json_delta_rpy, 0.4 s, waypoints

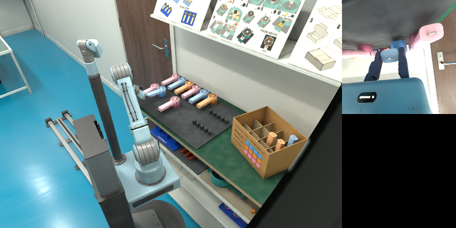R 273 546 75, 69 15 -71, -21 98 0, 35. Base. Camera -178 -881 1085, 32 71 -63, 89 -46 -7

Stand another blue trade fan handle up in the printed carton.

{"arm": {"position": {"x": 21.9, "y": -4.0, "z": 112.3}, "rotation": {"roll": -5.5, "pitch": 26.0, "yaw": -3.5}, "grip": 0.35}, "base": {"forward": 0.0, "left": -0.1, "turn_left": 0.0}}
